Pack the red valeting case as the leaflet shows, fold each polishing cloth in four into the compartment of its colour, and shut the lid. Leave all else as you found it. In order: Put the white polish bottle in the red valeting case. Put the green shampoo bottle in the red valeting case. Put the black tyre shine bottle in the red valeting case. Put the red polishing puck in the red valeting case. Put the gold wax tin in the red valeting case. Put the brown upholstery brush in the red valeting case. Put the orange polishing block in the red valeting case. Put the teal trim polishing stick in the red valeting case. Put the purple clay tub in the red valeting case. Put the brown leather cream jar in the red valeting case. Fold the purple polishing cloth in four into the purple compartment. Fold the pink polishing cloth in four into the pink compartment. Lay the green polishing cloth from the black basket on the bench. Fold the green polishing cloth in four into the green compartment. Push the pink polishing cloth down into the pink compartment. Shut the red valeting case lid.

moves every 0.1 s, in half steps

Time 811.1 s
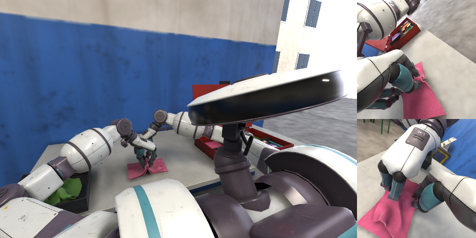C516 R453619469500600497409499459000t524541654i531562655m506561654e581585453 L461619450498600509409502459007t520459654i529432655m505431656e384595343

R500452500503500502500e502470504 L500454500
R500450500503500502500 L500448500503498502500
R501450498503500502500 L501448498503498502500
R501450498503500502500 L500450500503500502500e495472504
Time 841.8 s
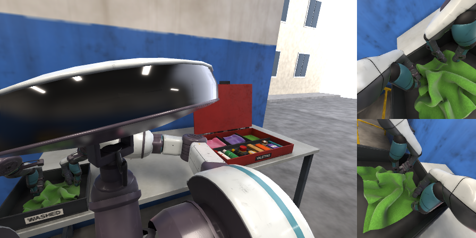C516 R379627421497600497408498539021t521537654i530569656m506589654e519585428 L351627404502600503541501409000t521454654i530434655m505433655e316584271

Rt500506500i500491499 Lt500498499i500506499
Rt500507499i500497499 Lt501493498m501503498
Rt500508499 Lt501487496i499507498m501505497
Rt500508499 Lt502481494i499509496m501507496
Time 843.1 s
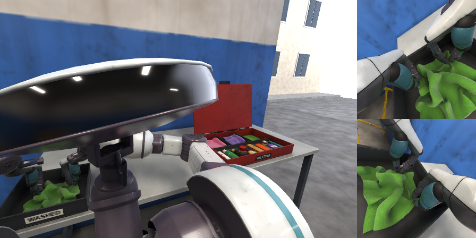C516 R379628421497600497408498539006t521549653i530566655m506586654e519585428 L351626404503600502541501409000t521450653i530435654m505431654e316584271

L500482500t501526501i500473501m500475501
L500480500t500519500i500482499m500483500
Rm500498499 L500482500i500492499
Ri497483493m500498500 L500484500m500497499
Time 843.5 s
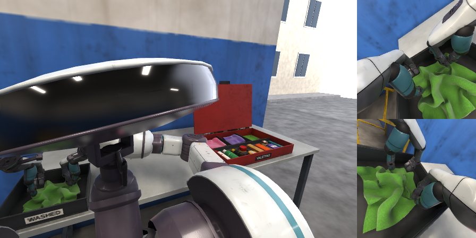C516 R379627421497600497408498539000t519557650i532563654m506580652e519585428 L351621404503600502541501409048t521476653i530408655m505408655e316583272

Rt505517493 L500488500
L500490500
Rm500499500
Ri498482492m500498499
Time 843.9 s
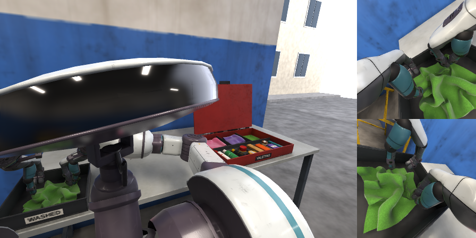C516 R379627420497600497408498539000t518557650i530564655m506579652e519585428 L351620403503600502541501409050t521477653i530407654m505407654e316583272

Rt506518492
R501504503t507518493i499481492
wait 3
Rt509519492
L499502502
hold
Ri503480492
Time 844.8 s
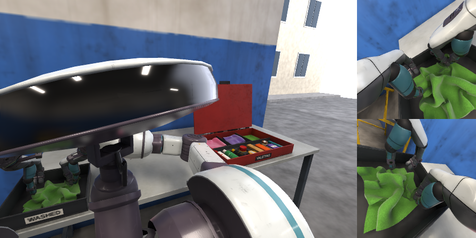C516 R379627420497600497408498539000t514557650i526564655m506578651e519585428 L351620404503600502541501409050t521477653i530407654m505407654e316583272

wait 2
L499502502t500495500i500503500m500503500
L496504502501500503500t500494500i500504500m500505500
L494510503500498504500i500504500
L494514503499498506500t500496500i500504500m500505500
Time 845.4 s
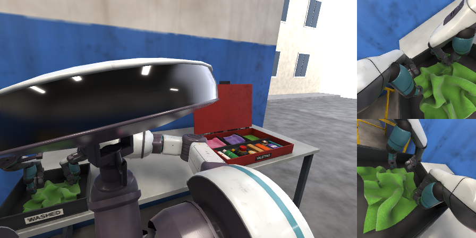C516 R379627421497600497408498539000t515557650i526564655m506578651e519585428 L350621404501600502541502409041t521472653i530411654m505411654e316583272

L495516504499500506500t500501500i501500500m500499500
L496518502499500506500t500497500i500502500m500501500
L498520499500500504500t500499500i500501500m500501500
L500520500i500501500m500501500
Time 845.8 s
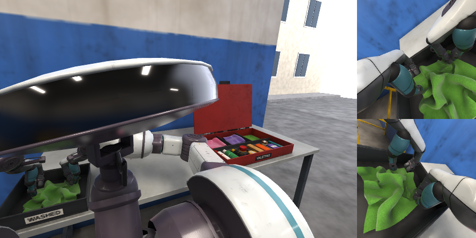C516 R379627421497600497408498539000t515557650i526564655m506578651e519585428 L349624404497600502541503409037t522470653i530413654m505412654e317584273

L500518500t500494499i500504500m500502500
L499512502t500499500i500502500
Lt500496499i500502500
L500502500t500502500
hold
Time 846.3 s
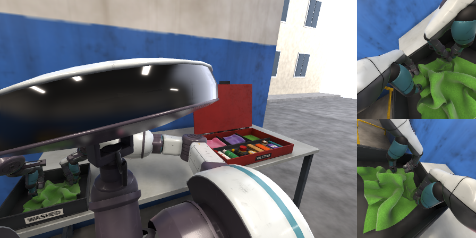C516 R379627421497600497408498539000t515557650i526564655m506578651e519585428 L349627404497600502541503409032t522467653i530415654m505414654e317585273

Lt500503501
Lt500503501
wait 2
L500504500
L500508500
L499512502
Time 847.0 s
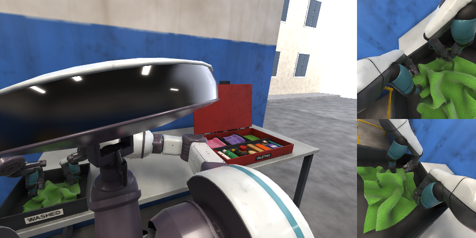C516 R379627421497600497408498539000t515557650i526564655m506578651e519585428 L349627404497600502541503409034t521469653i530415654m505414654e317585273

hold
L500506500i500499500
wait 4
Lt500497500i500502500m500503500
Lt500495500i500504500m500504500
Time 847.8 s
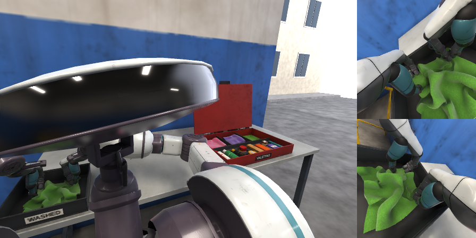C516 R379627421497600497408498539000t515557650i526564655m506578651e519585428 L349627404497600502541503409033t521469653i530415654m505416654e317585273

Lm500504500
Lt500495500i500504500m500504500
L497506501t501494499i500505500m500504500
Lt501494499m500504500
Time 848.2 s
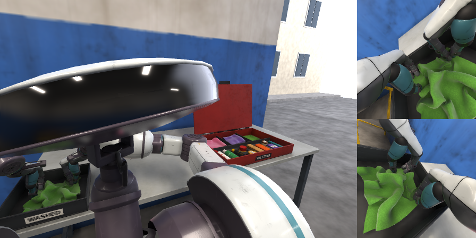C516 R379627421497600497408498539000t515557650i526564655m506578651e519585428 L349627404497600502541503409025t521466654i530420655m506421654e317585273

Lt501494499i500505500m500505500
Li500506500m500505500
Lt500495500i500506500m500505500
Lt500495500i500507499m500505500
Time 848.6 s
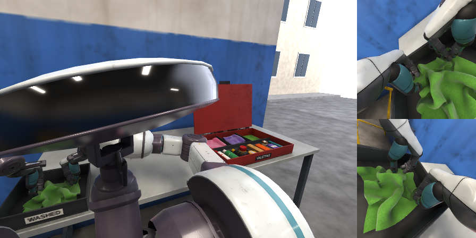C516 R379627421497600497408498539000t515557650i526564655m506578651e519585428 L349627404497600502541503409018t521463654i530424656m506426654e317585273

Lt500495500i500508499m500505500
Lt500493499i500508499m500505500
Lt500498500m500505500
Lt500498499i500507499m500505500
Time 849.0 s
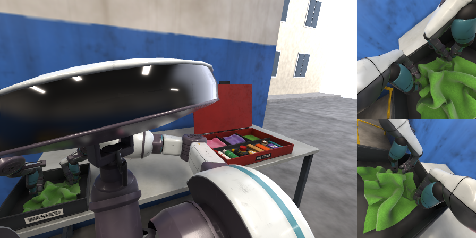C516 R379627421497600497408498539000t515557650i526564655m506578651e519585428 L349627404497600502541503409011t521461654i530429655m505431655e317585273

Li500503499m500505500
Lm500506500
Lm500506500
Lt500493499i499506499m500501499
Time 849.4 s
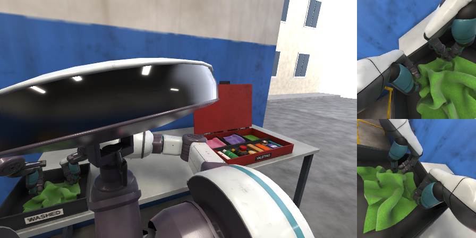C516 R379627421497600497408498539000t515557650i526564655m506578651e519585428 L349627404497600502541503409008t521462653i530430655m505437655e317585273

Lt501487497i499509497m501502497
Lt501482495i499513496m501503497
hold
hold
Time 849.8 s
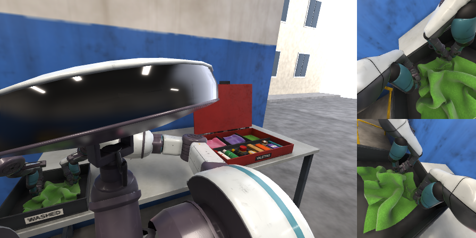C516 R379627421497600497408498539000t515557650i526564655m506578651e519585428 L349628404497600502541503409000t522454652i529439653m506437654e317586273

hold
L499502502
R500500500
R500498500 L499500502t501490497
R499496502 L500496500
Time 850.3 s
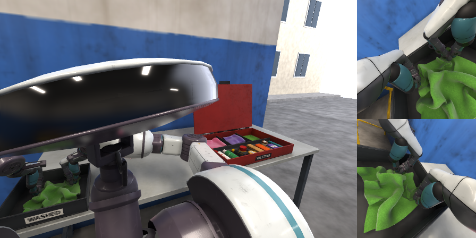C516 R379627421497600497408498539000t515557650i526564655m506578651e519585428 L349627404497600502541503409000t522453652i529440652m506437654e317586273

R499494502 L500492500m500504498
R500490500 L500488500
R500484500 L500484500
R500476500 L500478500
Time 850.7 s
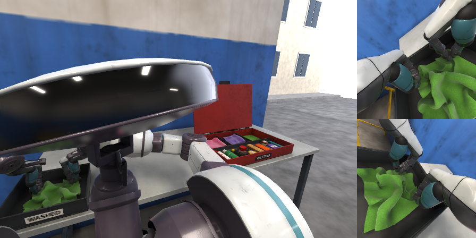C516 R379625421497600497408499539000t515557650i526564655m506578651e519584428 L349625404497600502541503409000t521453651i529439653m506437654e317585273

R500470500 L500472500i500505498
R498466499 L500466500
R500464500 L500464500
R500510500t507496503i504497499m500503503 L500510500
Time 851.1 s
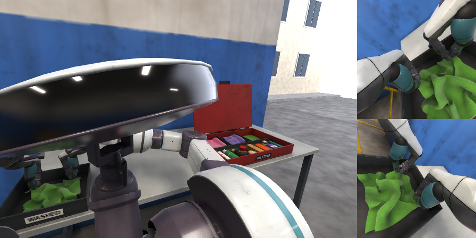C516 R379618421497600497408498539000t515557650i526564655m506578651e518580429 L349618404497600502541503409000t521453651i530439653m506437654e316583274

Rt507495503i503501500m500501503
Rm500500503
Rm500496501
Rm500495500
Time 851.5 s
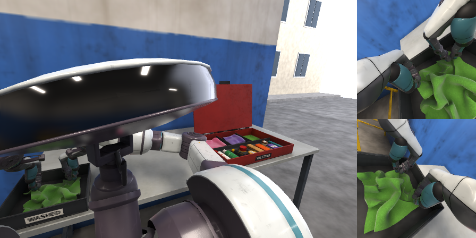C516 R379621421497600497408499539000t519552653i530566655m506578655e518582429 L349622405497600502541503409000t521453651i530439653m506437654e317584273

R503498499m500494499 L501498498
R500498500m500494499 L500498500
R499494502m500495500 L499494502
R500490500m500496500 L500490500
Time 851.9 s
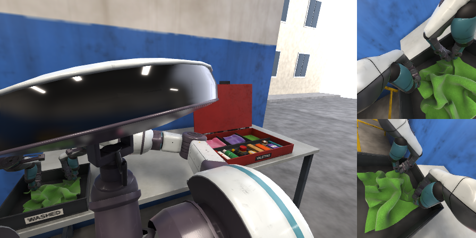C516 R379621421497600497408499539000t519552653i530566655m506571654e518582429 L349621404497600502541503409000t521453651i530439653m506437654e317584273

R500484500m500496500 L500484500
R501480498m500495500 L500480500
R500476500t502501500i500498499m500498500e499482502 L500476500
R500474500t503509497i500493497m500499499e499480502 L500474500
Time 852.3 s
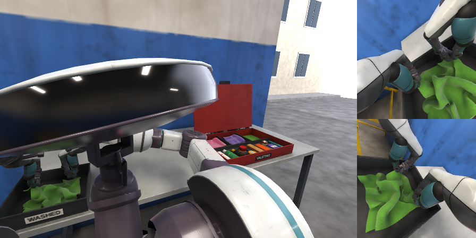C516 R379617421497600497408498539000t519552653i530566655m506566654e518580429 L349617404497600502541503409000t521453651i530439653m506437654e316583274

R500470500t504514495i500490496m500498498e497480501 L500470500
R500470500t505522491i499484493m501495497 L500470500
R500472500t505524490i499483493m501494497 L500472500
R500478500 L500478500
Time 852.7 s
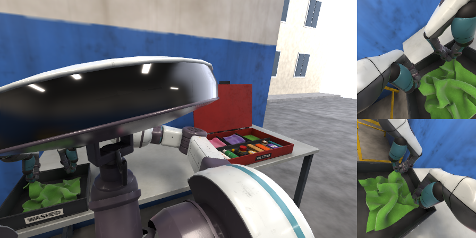C516 R379611421497600497408498539000t519555652i530564655m506566653e518576429 L349611404497600502541503409000t521453651i530439653m506437654e316581275

R498482499 L500482500
R500488500 L500488500
R500492500 L500492500
hold
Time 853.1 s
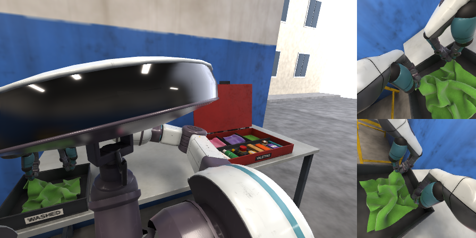C516 R379608421497600497408499539000t519556652i531564655m506566653e517575429 L349608404497600502541503409000t521453651i530439653m506437654e316581276

hold
R500500500
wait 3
R500502500500504500500t505517493i498488494m500498498 L499500502501504498500
R501504503502508501500t503498498i499503498m500508500 L499500502502510497500
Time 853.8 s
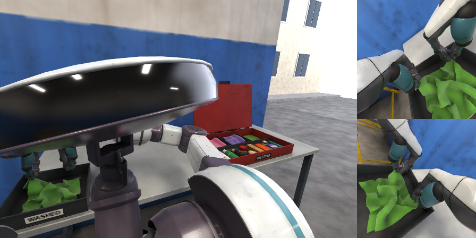C516 R379608421497600497409498541000t519555652i530565655m506566653e517575429 L349608405497600502539503408000t521452651i530439653m506437654e316581275

R501508503503512499500t503484501i500515501m500514501 L498500499501514494500
R502512501503514499500t503478502i500519501m500519502 L498500499502516492500
R500518500503516499500t502479503i500515501m500515502 L498500499502518492500
R501524503504520500500t500485501i500511500 L498500499502518492500
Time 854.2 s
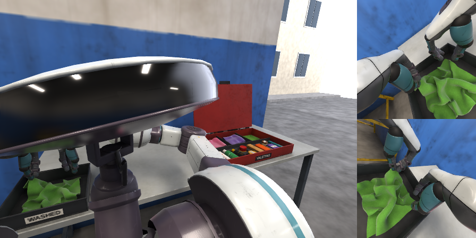C516 R379611421497600499414498551029t522535653i530583655m506586655e517575429 L349608404503600503528503404000t522452651i530439653m506438654e316581272

R501526503505522499500m500503500e491498499 L498500499502516492500e498494483
R501526503504520498500 L498500499501514494500
R500528500503514499500 L498500499503512495500
R500530500 L499500502502508497500
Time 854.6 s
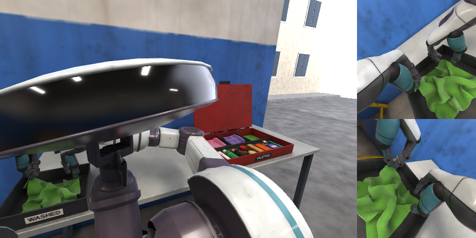C516 R380617422498600502421497561038t522529653i530587655m506587655e515576429 L349608404507600505518503402000t522452651i530439653m506438654e316580269

R500534500 L499500502501504498500
R500534500500502500500
R501532498
R501526498
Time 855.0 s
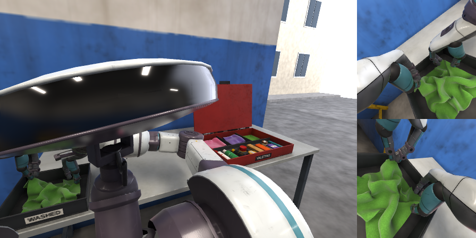C516 R380623422498600502421497562038t522529653i530587655m506587655e515581428 L349608405508600505517503402000t522452651i530439653m506438654e316580269

R500520500e503504499
R500516500
hold
hold
